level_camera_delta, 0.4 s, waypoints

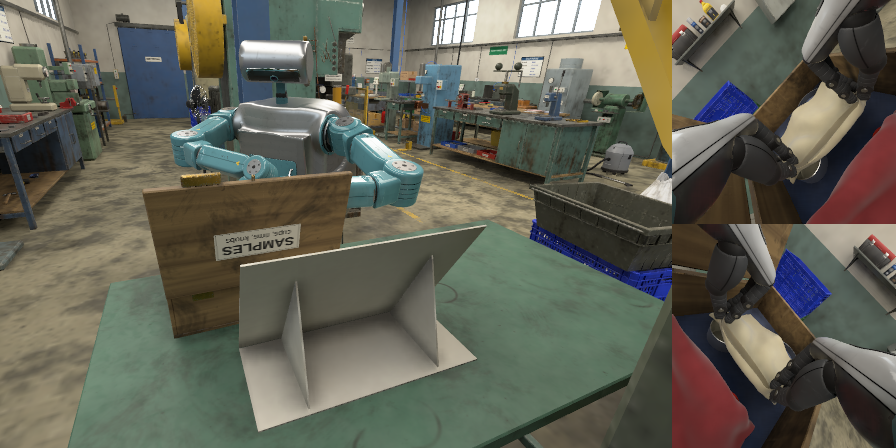R -256 429 818, 1 100 0, -79 0 -62, 0, tips 15 38 125, 23 49 125, 4 47 125. L -202 427 688, 0 100 0, 96 0 27, 0, tips 14 -40 125, 23 -48 125, 2 -49 125. Base. Camera 502, 1 38 92, 100 -2 0

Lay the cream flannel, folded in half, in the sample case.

R502500500500500500500t502523491i496486494m500497498 L502500500500499500501t504478491i496512494m502506497 B500500500
